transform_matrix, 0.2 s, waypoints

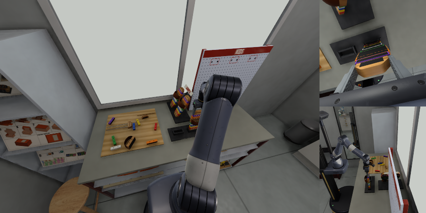R 521 -274 248, 0 0 -100, 0 -100 0, 71. Base. Head -12 43. Camera 22 136 843, 72 -15 -68, -20 -98 0
matrix: 1.000 0.002 -0.002 0.521 0.002 -1.000 -0.004 -0.274 -0.002 0.004 -1.000 0.248; gripper: 0.071
base: 0.000 0.000 0.000
head: -0.205 0.749

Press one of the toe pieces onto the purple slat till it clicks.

matrix: 1.000 0.003 -0.004 0.520 0.003 -1.000 0.001 -0.273 -0.004 -0.001 -1.000 0.250; gripper: 0.060
